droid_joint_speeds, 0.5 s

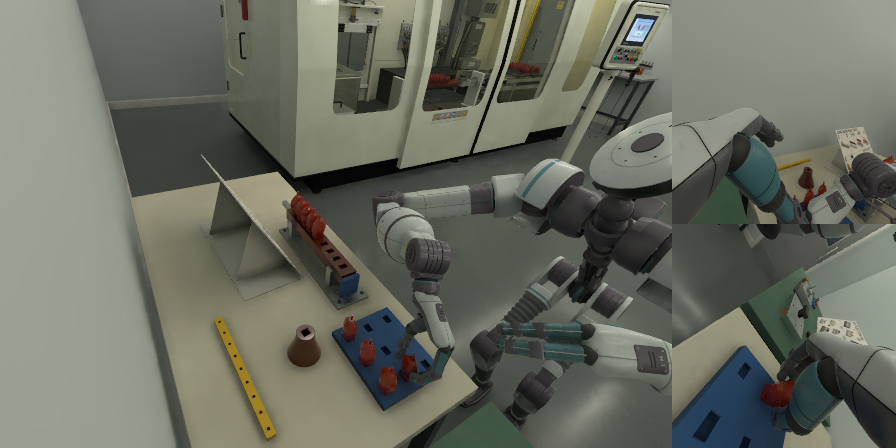R joints 98 44 -57 114 70 -64 -34, 755 -57 63, 50 -3 -86, 6 100 0, 41, tips 21 26 153, 34 88 155, 9 87 155. L joints 85 38 -14 118 76 -71 43, 711 103 321, 8 -76 -65, -89 24 -39, 119, tips 21 14 152, 30 -130 154, 6 -130 154. Torso joints 312. Base. Camera 1212 187 769, -50 -64 -58, -82 56 9

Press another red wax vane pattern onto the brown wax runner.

[0.02, 0.00, 0.01, 0.00, 0.01, -0.02, 0.01, 0.80, 0.002, 0.027, -0.004, -0.002, -0.017, -0.003, 0.000, -0.003, -0.004, 0.00, 0.00, 0.00, 0.00, 0.00, 0.00, 0.00, 0.00, 0.000, 0.000, 0.000, 0.000, 0.000, 0.000, 0.000, 0.000, 0.000, 0.000, 0.000, 0.000, 0.000]
